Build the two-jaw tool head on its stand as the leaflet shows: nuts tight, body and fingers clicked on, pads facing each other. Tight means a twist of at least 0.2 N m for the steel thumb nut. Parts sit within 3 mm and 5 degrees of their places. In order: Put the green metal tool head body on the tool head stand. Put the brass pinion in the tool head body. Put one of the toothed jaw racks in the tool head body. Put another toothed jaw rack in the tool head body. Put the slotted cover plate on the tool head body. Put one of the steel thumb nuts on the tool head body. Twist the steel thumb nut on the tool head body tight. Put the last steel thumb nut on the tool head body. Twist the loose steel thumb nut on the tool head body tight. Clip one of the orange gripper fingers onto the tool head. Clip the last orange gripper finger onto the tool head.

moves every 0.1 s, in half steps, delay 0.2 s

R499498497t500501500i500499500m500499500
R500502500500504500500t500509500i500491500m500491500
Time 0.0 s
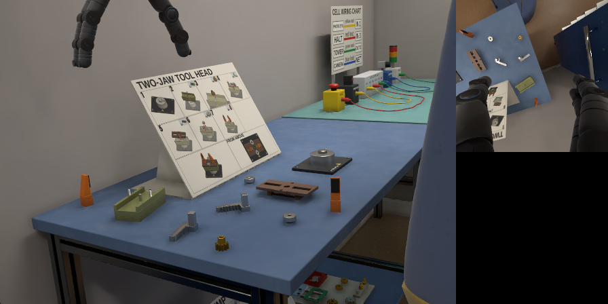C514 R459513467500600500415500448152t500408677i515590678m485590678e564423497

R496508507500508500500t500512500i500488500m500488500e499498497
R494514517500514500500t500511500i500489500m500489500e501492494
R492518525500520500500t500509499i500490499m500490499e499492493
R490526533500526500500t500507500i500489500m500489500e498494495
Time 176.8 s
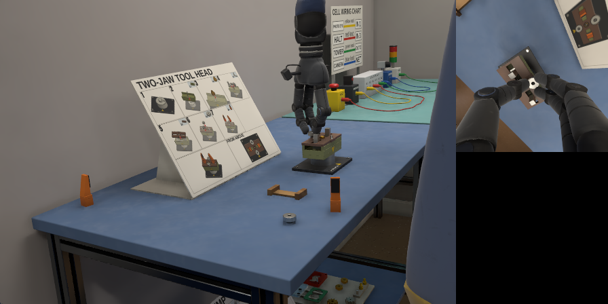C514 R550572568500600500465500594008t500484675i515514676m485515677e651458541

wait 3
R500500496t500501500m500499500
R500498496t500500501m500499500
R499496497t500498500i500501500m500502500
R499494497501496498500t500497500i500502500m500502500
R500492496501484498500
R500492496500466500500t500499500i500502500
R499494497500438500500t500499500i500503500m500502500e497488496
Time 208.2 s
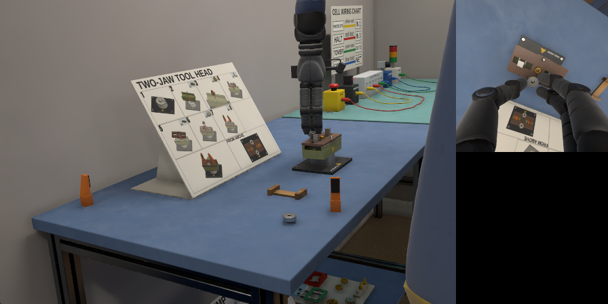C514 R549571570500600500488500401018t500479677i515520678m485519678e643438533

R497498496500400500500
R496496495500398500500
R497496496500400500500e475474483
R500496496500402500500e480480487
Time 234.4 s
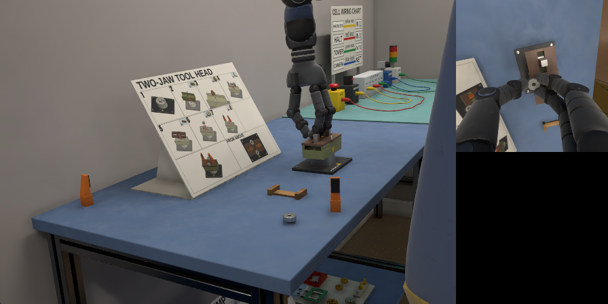C514 R548575570507599491566489425011t500482676i515517677m485515678e641456541

Rt500522490i500482492
Rt500511496i500491497m500493497
Rt500499500i500500501m500500501
Rt500498500i500502500m500501500
Rt500498500i500502500m500502500
hold
Ri500502500
hold
Ri500502500
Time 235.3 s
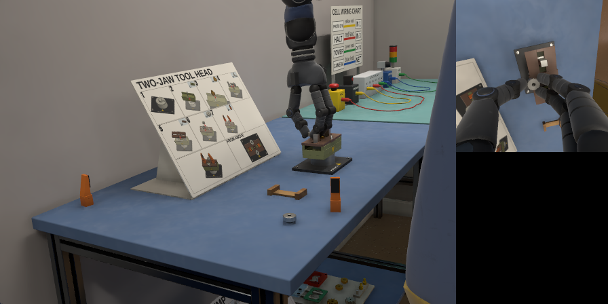C514 R548575570507599491565489425017t500479677i515519677m485518678e641456541

Rm500499499
Ri500502501
Ri500502501
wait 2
R500498496501486498500t500499500i500504501m500500499
R501498494501472498500i500505501
R500498496500466500500m500501500
R500498496500466500500i500505501
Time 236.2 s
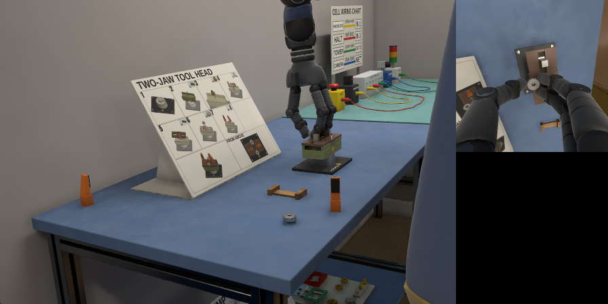C514 R548575569508599492571489430018t500479677i515519677m485518677e640455541

R500498496500464500500
R498498495500466500500i500498500
R497498496500480500500t500500499i500496499
hold
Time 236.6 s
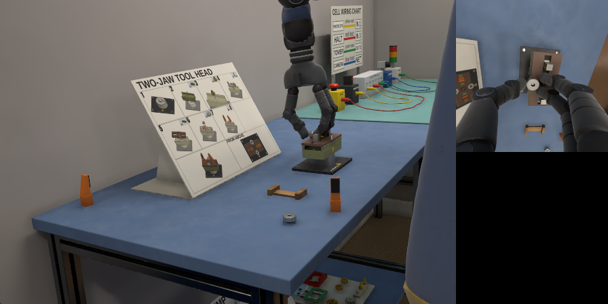C514 R549575569509599494585489448021t500478677i515524678m485519677e638453540

hold
R500496496500500500500i500499500
Rt500503501i500498501m500497501
R499496497i500497501
Rt500501501m500496501
Rt500498500i500501500m500498500
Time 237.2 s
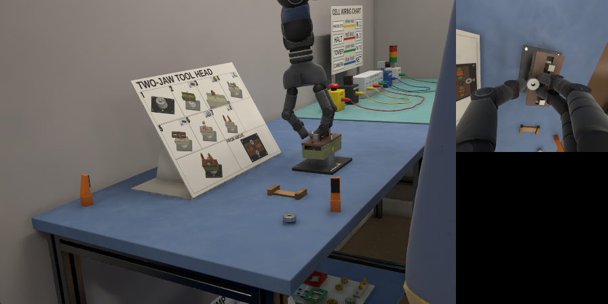C514 R548575569510599494589488456019t500478676i515520677m485519678e638452540

Rt500510496i500494498m500493497
Rt500519492i500487495m500487494
Rt500522491i500484494m500484493
Rt500516493i500488495m500488495
hold
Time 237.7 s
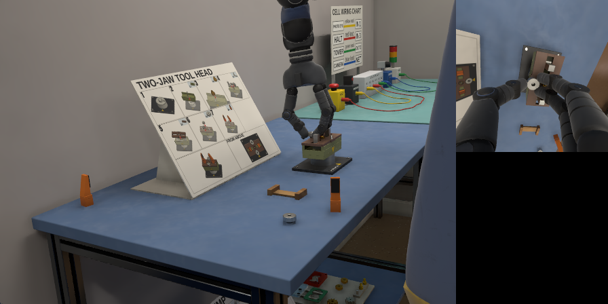C514 R548575569510599494589488456014t500481676i515518678m485515678e638452540

hold
hold
Rt500518492i500486495m500487495
Rt500521491i500484494m500485494
Rt500523490i500483493m500483493
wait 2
R501496498500504500500
R501496498500508500500
R501496498501508498500
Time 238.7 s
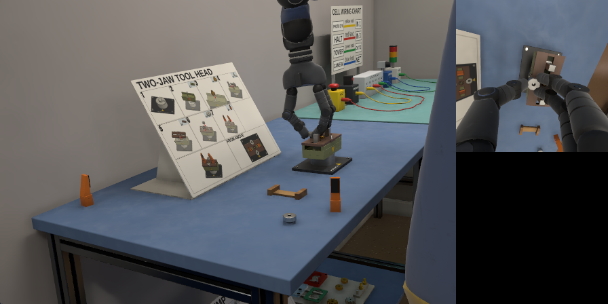C514 R548575569510599494589489456012t500482676i515518677m485514677e638453540

R501496498501508498500
R501496498500510500500e497502501
R501496498500510500500
R501496498500510500500
